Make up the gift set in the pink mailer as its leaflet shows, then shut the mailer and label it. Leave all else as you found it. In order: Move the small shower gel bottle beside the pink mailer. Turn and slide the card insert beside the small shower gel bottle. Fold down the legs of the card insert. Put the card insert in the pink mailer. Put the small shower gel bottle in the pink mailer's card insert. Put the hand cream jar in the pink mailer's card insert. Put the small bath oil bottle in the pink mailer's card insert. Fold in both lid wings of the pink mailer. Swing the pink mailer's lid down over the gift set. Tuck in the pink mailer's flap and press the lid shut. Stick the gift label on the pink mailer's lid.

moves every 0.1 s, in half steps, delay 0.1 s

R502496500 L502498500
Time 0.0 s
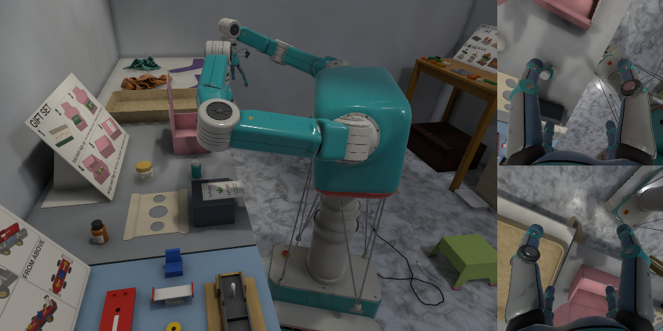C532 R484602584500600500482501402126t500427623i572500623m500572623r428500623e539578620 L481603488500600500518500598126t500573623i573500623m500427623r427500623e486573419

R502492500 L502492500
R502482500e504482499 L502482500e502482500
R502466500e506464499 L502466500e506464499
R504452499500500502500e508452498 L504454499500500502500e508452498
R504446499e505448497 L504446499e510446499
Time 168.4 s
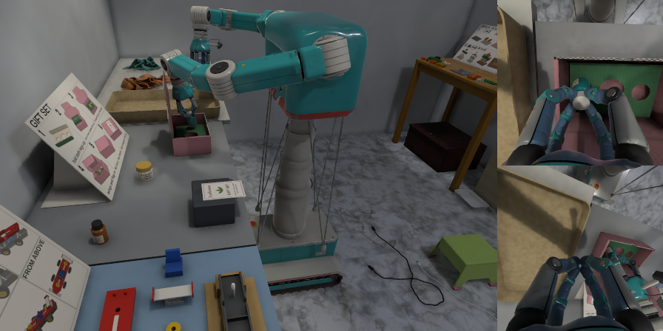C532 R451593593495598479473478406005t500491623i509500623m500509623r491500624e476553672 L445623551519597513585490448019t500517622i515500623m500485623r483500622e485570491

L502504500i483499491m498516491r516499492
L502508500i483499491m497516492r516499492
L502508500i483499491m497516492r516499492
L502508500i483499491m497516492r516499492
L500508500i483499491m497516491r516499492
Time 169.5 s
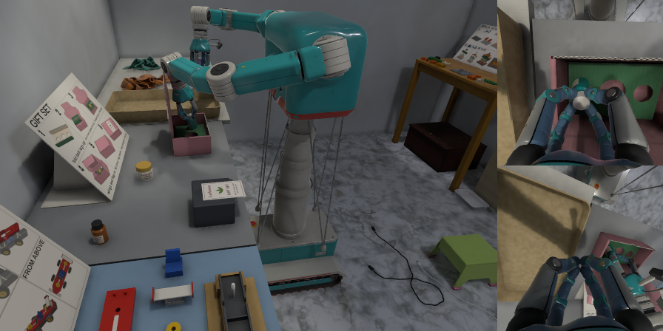C532 R451593593495598479473478406005t500491623i509500623m500509623r491500624e476553672 L445625550519597513585490448018t500517622i515500623m500485623r483500622e485571491

Li484499491m497516492r516499492
L502498501i484499491m497516492r516499492
Li484499491m497516491r516499492
Li484499491m497516491r516499492
L502500500i484499491m497516491r516499492
Li484499491m497516491r516499492
L502496501t500490495i484499491m497516491r516499492
Li484499491m497516491r516499492
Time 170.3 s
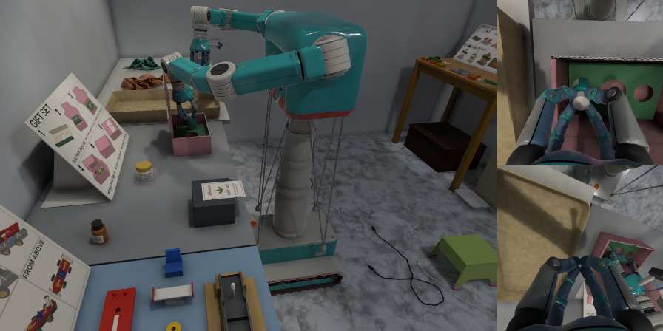C532 R451593593495598479473478406005t500491623i509500623m500509623r491500624e476553672 L445625551519597512585490448018t500517622i515500623m500485623r483500622e485571491

L502496500i484499491m497516491r516499492
L502494500i484499491m497516491r516499492
L501492498i484499491m497516491r516499492
L501496498i484499491m497516492r516499492
L502500500i484499491m497516492r516499492
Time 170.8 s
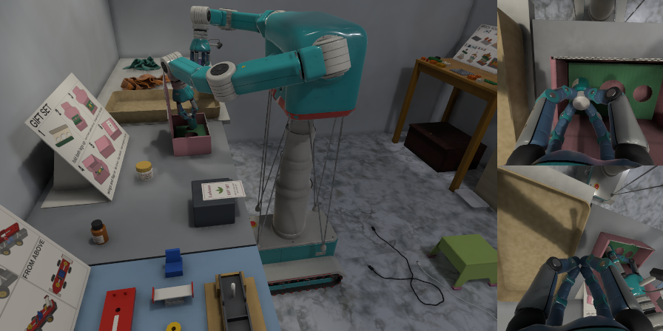C532 R451593593495598479473478406005t500491623i509500623m500509623r491500624e476553672 L445625550519597513585490448018t500517622i515500623m500485623r483500622e485571490

Li484499491m497516491r516499492
L502500501i484499491m497516491r516499492
Li484499491m497516491r516499492
L502498500m497516492r515499493
L498496500i484499492m497516492r515499493
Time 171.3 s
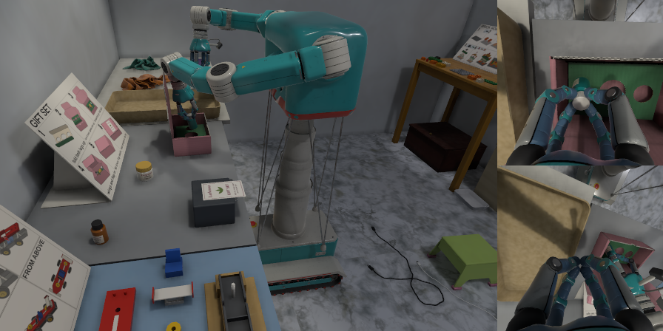C532 R452593593495598479473478406005t500491623i509500623m500509623r491500624e476553672 L445625550519597513585490448018t500517622i515500623m500485623r483500622e485571491

Li484499491m497516491r516499492
L500494500i484499491m497516491r516499492
L500492502i484499491m497516491r516499492
L501494504i484499492m497516492r516499492
L503498503i484499492m497516492r516499492
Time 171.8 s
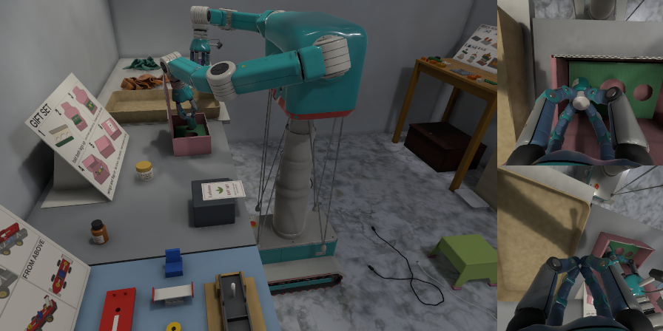C532 R451593593495598479473478406005t500491623i509500623m500509623r491500624e476553672 L445625551519597513585490448018t500517622i515500623m500485623r483500622e485571491

L502500501i484499492m497516492r516499492
L502500500i484499491m497516491r516499492
L502500500i484499491m497516491r516499492
Li484499491m497516491r516499492
Li484499492m497516492r516499492
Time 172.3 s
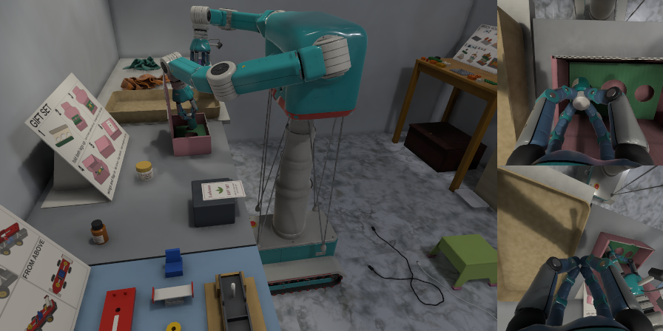C532 R452593593495598479473478406005t500491623i509500623m500509623r491500624e476553672 L445625551519597513585490448018t500517622i515500623m500485623r483500622e485571491

L502496501i484499492m497516492r516499492
L504496501i484499492m497516492r516499492
L504494501i484499492m497516492r516499492
L504492499i484499492m497516492r516499492
L504494499i484499492m497516492r516499492
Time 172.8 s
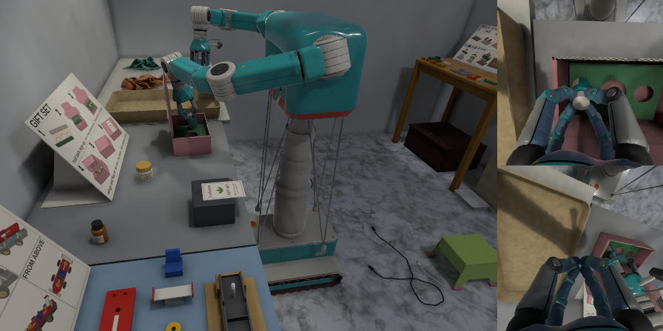C532 R451593593495598479473478406005t500491623i509500623m500509623r491500624e476553672 L446625551519597513585490448019t500517622i515500623m500485623r483500622e485571491

L504498499i484499491m497516491r516499492
L502502501i484499491m497516491r516499492
Li484499491m497516491r516499492
L502500501i484499492m497516492r516499492
Li484499492m497516492r516499492
L502502500i484499492m497516492r516499492
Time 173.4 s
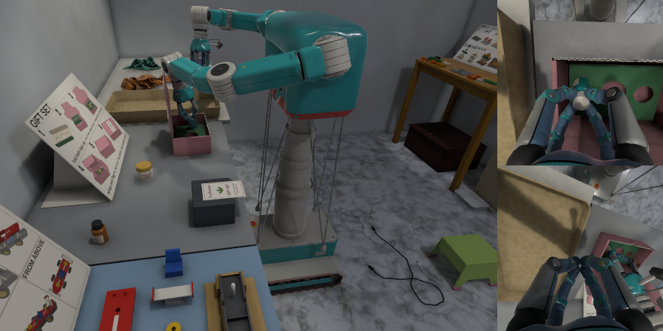C532 R452593593495598479473478406005t500491623i509500623m500509623r491500624e476553672 L446625551519597513585490448018t500517622i515500623m500485623r483500622e485572491

Lm497516491r516499492
L502500500m497516491r516499492
Lm497516491r516499492
L502498500i484499492m497516492r516499492
L501496498m497516491r516499492
Li484499492m497516492r516499492
L502498500i484499492m497516492r516499492
L502500500i484499492m497516492r516499492
Lm497516491r516499492
L502500500m497516491r516499492
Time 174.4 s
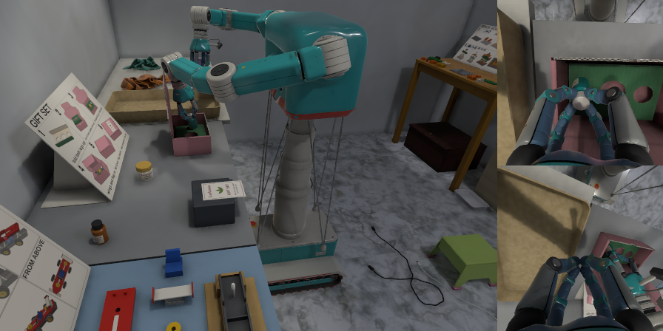C532 R452593593495598479473478406005t500491623i509500623m500509623r491500624e476553672 L446625551519597513585490448018t500517622i515500623m500485623r483500622e485572490

Li484499491m497516491r516499492
L501498496i484499492m497516492r516499492
Li484499492m497516492r516499492
L501496496i484499492m497516492r516499492
L500496498i484499492m497516492r516499492
Lm497516491r516499492
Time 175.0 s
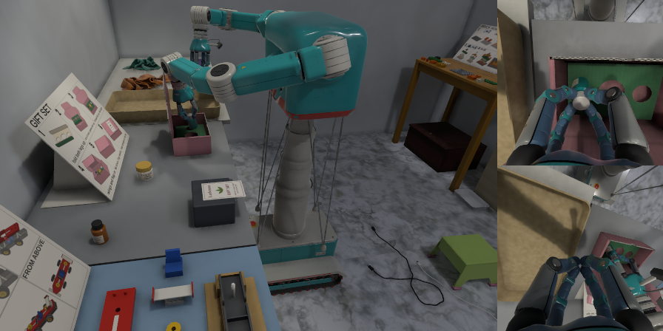C532 R451593593495598479473478406005t500491623i509500623m500509623r491500624e476553672 L445625550519597513585490448018t500517622i515500623m500485623r483500622e485572490

L502498501i484499492m497516491r516499492
Lm497516491r516499492
L502500501i484499491m497516491r516499492
Li484499491m497516491r516499492
Li484499491m497516491r516499492
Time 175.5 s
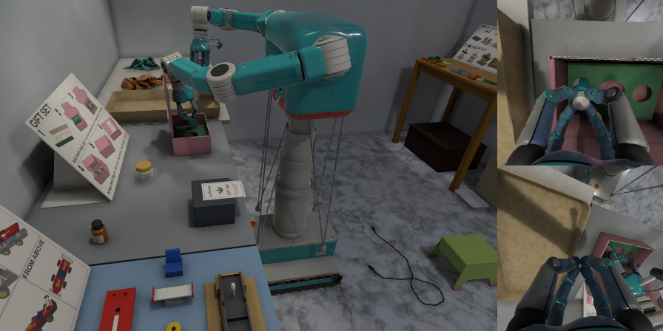C532 R452593593495598479473478406005t500491623i509500623m500509623r491500624e476553672 L445625550519597513585490448018t500517622i515500623m500485623r483500622e485572490

L498498500i484499492m497516492r515499493
Li484499492m497516492r515499493
L500496500i484499492m497516491r516499492
L499494502i484499492m497517491r517499492
Li484499492m497517491r516499492
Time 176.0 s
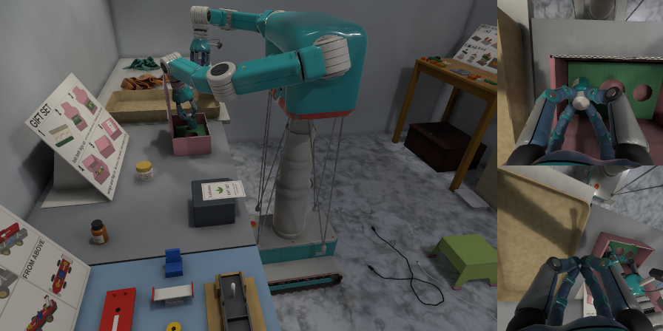C532 R451593593495598479473478406005t500491623i509500623m500509623r491500624e476553672 L445625550519597512585490448018t500517622i515500623m500485623r483500622e485571491

L500494502i484499492m497516491r516499492
L500492502i484499492m497516491r516499492
L500494502i484499492m497516491r516499492
Li484499492m497516491r516499492
L502500501i484499492m497516491r516499492
